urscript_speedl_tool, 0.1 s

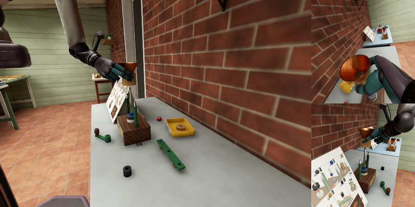R -121 70 603, 74 60 32, 40 0 -92, 53, tips 15 11 125, 24 79 126, 6 78 126, -10 42 56, -22 42 51. Base. Camera 348, 0 31 95, 100 2 0

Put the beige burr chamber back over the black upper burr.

speedl(in_tool([-0.061, 0.000, 0.042, -0.03, -0.01, -0.03]), a=5)
rq_move(155)
set_thumb([0.000, 0.000, 0.000])
set_index([0.000, 0.000, 0.000])
set_middle([0.000, 0.000, 0.000])
set_ring([0.000, 0.000, 0.000])
set_little([0.000, 0.000, 0.000])
set_base([0.000, 0.000, 0.00])
